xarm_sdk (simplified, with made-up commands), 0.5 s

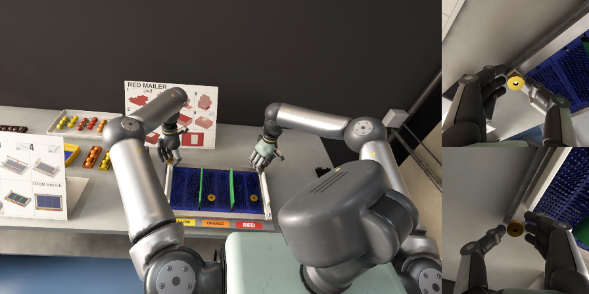R 626 -65 45, -5 -1 -100, -51 86 2, 33, tips 0 -26 145, 23 24 147, 0 25 147, -23 24 147. L 631 330 43, -6 0 -100, -71 -70 4, 33, tips 0 26 145, 23 -24 147, 0 -25 147, -23 -24 147. Base. Camera -83 214 806, 73 -9 -68, -2 -99 11
right.set_servo_cartesian([626.4, -64.8, 44.9, 178.8, -2.6, -149.1])
right.set_gripper_position(222)
right.move_thumb(0.0, -25.8, 144.8)
right.move_index(23.0, 23.8, 146.6)
right.move_middle(0.0, 24.8, 146.6)
right.move_ring(-23.0, 24.0, 146.5)
left.set_servo_cartesian([631.5, 329.7, 43.2, 177.6, 2.8, -45.6])
left.set_gripper_position(222)
left.move_thumb(0.0, 26.2, 145.1)
left.move_index(23.0, -24.0, 146.7)
left.move_middle(0.0, -24.5, 146.6)
left.move_ring(-23.0, -23.7, 146.6)
base.move(0.0, 0.0, 0.0)

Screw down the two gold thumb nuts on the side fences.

right.set_servo_cartesian([626.8, -65.7, 44.4, 178.8, -2.7, -152.8])
right.set_gripper_position(147)
right.move_thumb(0.0, -19.9, 144.8)
right.move_index(23.0, 17.5, 146.6)
right.move_middle(0.0, 18.4, 146.5)
right.move_ring(-23.0, 18.0, 146.6)
left.set_servo_cartesian([630.4, 329.2, 43.8, 177.4, 2.7, -49.3])
left.set_gripper_position(74)
left.move_thumb(0.0, 19.0, 145.1)
left.move_index(23.0, -17.5, 146.7)
left.move_middle(0.0, -18.2, 146.6)
left.move_ring(-23.0, -17.2, 146.7)
base.move(-0.1, 0.0, 0.0)
